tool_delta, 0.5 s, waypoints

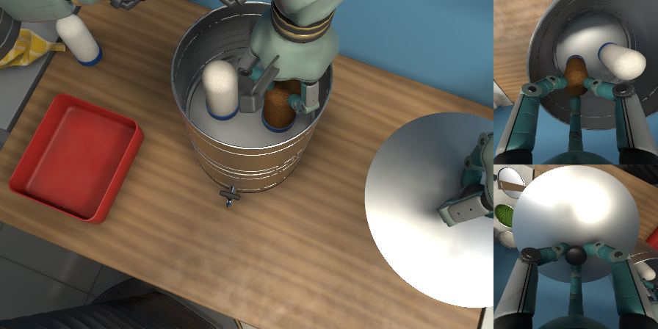R 237 433 77, 0 100 0, -84 0 54, 22, tips 0 -20 146, 17 12 146, -14 9 146. L 55 519 244, 0 100 0, -100 0 5, 30, tips 0 23 146, 20 -11 147, -20 -12 147. Camera 797, 1 97 25, 100 -1 0

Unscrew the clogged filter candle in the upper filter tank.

R500500499500500500485t498520490i472485482m526489484 L500501503500500463485t500496499i490503497m508506497
